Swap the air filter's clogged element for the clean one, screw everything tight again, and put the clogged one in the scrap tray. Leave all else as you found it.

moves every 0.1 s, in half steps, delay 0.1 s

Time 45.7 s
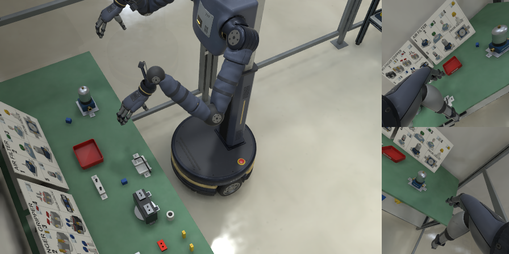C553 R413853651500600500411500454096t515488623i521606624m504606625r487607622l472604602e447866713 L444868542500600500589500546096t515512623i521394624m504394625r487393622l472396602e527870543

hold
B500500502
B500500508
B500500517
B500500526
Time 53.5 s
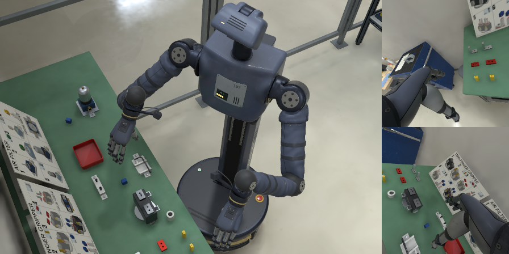C553 R444854487500600500452500412096t515488623i522605624m505606625r487585622l472594607e437866558 L531868414500600500548500588096t515512623i521394624m504394625r487393622l472396602e598870461

Rl504469455
Rr501497482l500493469
Rl500500490
Rr500501496l501501495
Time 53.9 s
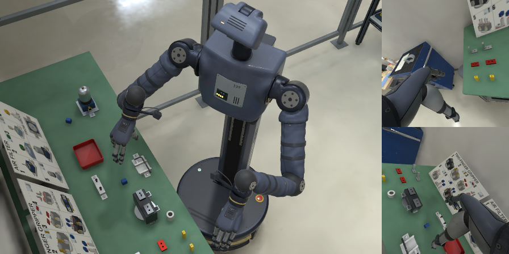C553 R444854487500600500452500412096t515488623i523606624m506606625r490539571l478538564e437866558 L531868414500600500548500588096t515512623i521394624m504394625r487393622l472396602e598870461

Rr500501496 L500498500
R500502500r500500498l501500498e504496507 L500492500e500492500
Rr500500499e506492513 L500484500e500484500
Re507490518 L500478500e500478500
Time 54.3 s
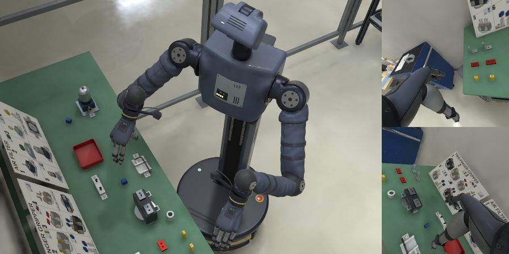C553 R444854487500600500452500412096t515488623i523606624m506606625r490540567l479539559e438866558 L531867414500600500548500588096t515512623i521394624m504394625r487393622l472396602e598870461

Re508486522 L501474502e501474502
Rl500501500e511482525 L501470502e501470502
Re512480526 L500466500e501466502
Re515478530 L500464500e500462500
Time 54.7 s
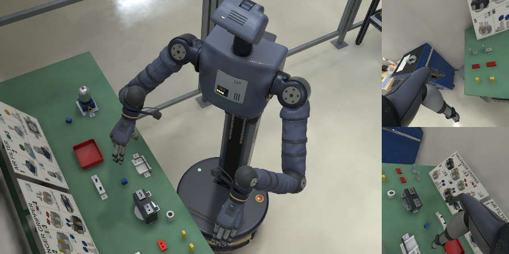C553 R444854487500600500452500412096t515488623i523606624m506606625r490540566l479539559e439862563 L531861414500600500548500588096t515512623i521394624m504394625r487393622l472396602e598864461

Re513474531 L500460500e500460500
Re513474531 L500460500e500460500
Re515474530 L500460500e500460500
Re515472527 L500460500e500460500
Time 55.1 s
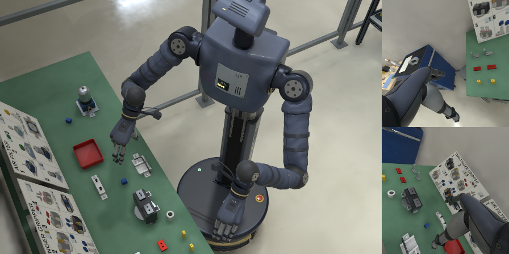C553 R444854487500600500452500412096t515488623i523606624m506606625r490540566l479539559e442857569 L531852414500600500548500588096t515512623i521394624m504394625r487393622l472396602e598855461

Re514472525 L500462500e501462502
Re512474524 L500466500e501466502
Re511476519 L501470502e501470502
Re510480515 L501474502e500474500
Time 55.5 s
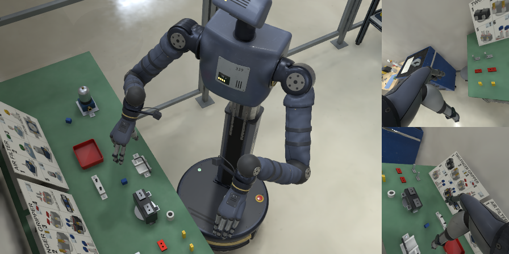C553 R444854487500600500452500412096t515488623i523606624m506606625r490540566l479539559e446849576 L531843414500600500548500588096t515512623i521394624m504394625r487393622l472396602e598845461

R500498500e506484510 L500480500e500480500
Re504488507 L500486500e500486500
R500498500 L500492500
hold
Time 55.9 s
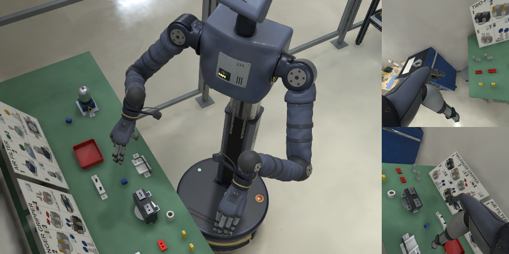C553 R444854487500600500452500412096t515488623i523606624m506606625r490540566l479539559e447847577 L531839414500600500548500588096t515512623i521394624m504394625r487393622l472396602e598842461

hold
hold
R482504513500512500500t500508501i500489501m500492500
R461512531500528500500t500512501i500485501m500488500
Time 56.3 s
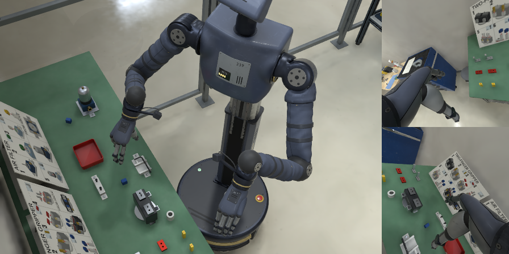C553 R442854488500600500448500414096t515490624i523602625m506604625r490540566l479539559e447847578 L531839414500600500548500588096t515512623i521394624m504394625r487393622l472396602e598842461

R437520549500548500500t500513501i500487500m500488500
R417524563498564501500t500505500i501496500m500495500
R409528572500574500500t500505500i501498500m500495500
R409530578500580500500t500505500i500497500m500498500
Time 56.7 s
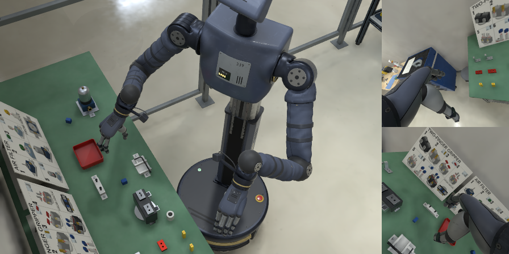C553 R428858499500600499421500439075t515501624i524590625m506593625r490540566l479539559e450848585 L531839414500600500548500588096t515512623i521394624m504394625r487393622l472396602e598842461

R410530582501586502500t500516500i499492500m500493499r500500498l500500498
R414528584503590500500t500504500i500498500m500498500r500500499l500499500
R421526586503594500500t500496500i500503500r500500501l500500501
R431526585501596502500r500500501l500500501e512510474
